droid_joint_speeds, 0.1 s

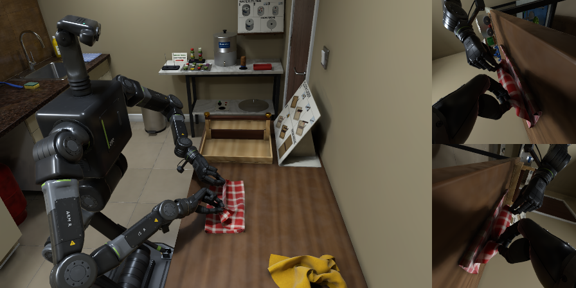R joints 24 48 -60 118 -2 -21 -24, 443 -81 58, 90 8 -42, -6 100 5, 0, tips 16 42 123, 24 55 125, 7 54 124, -10 43 56, -22 42 51. L joints 36 50 -78 120 -28 -31 8, 433 78 58, 91 -1 -42, -2 100 -7, 0, tips 16 -41 123, 23 -55 125, 7 -55 125, -10 -43 56, -22 -42 51. Torso joints 331. Base. Camera 545 -855 833, -11 84 -54, 99 11 -4

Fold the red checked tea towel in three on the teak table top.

[-0.46, -0.03, 0.26, 0.06, -0.44, 0.21, 0.00, 1.00, 0.000, 0.000, 0.000, 0.000, 0.000, 0.000, 0.000, 0.000, 0.000, 0.000, 0.000, 0.000, 0.000, 0.000, 0.000, -0.28, -0.04, 0.08, 0.05, -0.35, -0.12, 0.08, 1.00, 0.000, 0.000, 0.000, 0.000, 0.000, 0.000, 0.000, 0.000, 0.000, 0.000, 0.000, 0.000, 0.000, 0.000, 0.000, 0.000, 0.000, 0.000, 0.00]
